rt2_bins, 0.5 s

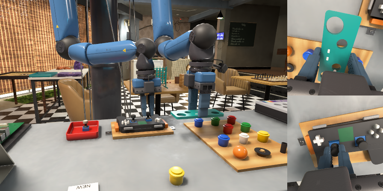R 340 18 67, 6 3 -100, -26 -97 -4, 16. L 481 122 101, 0 0 -100, -96 26 -1, 57. Base. Camera 902 -293 275, -86 45 -22, 46 89 1

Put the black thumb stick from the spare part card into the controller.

0 130 129 124 123 135 127 149 128 128 128 128 128 128 127 128 128 128
